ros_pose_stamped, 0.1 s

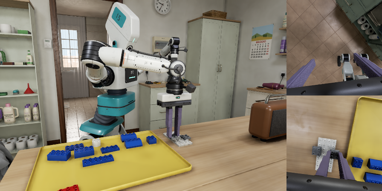R 476 -377 38, 0 0 -100, -76 -65 0, 25. L 368 301 217, 0 -1 -100, 15 -99 1, 128. Base. Camera 570 -1047 315, -31 93 -18, 95 31 1
right_pose: {position: {x: 0.4764, y: -0.3766, z: 0.0380}, orientation: {x: -0.909, y: 0.418, z: 0.000, w: 0.001}}
right_gripper: {position: 0.0247}
left_pose: {position: {x: 0.3679, y: 0.3005, z: 0.2175}, orientation: {x: 0.997, y: 0.076, z: 0.000, w: 0.003}}
left_gripper: {position: 0.1280}
base: {forward: 0.0000, left: 0.0000, turn_left: 0.000}

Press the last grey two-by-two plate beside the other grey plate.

right_pose: {position: {x: 0.4751, y: -0.3770, z: 0.0361}, orientation: {x: -0.909, y: 0.418, z: 0.000, w: 0.001}}
right_gripper: {position: 0.0169}
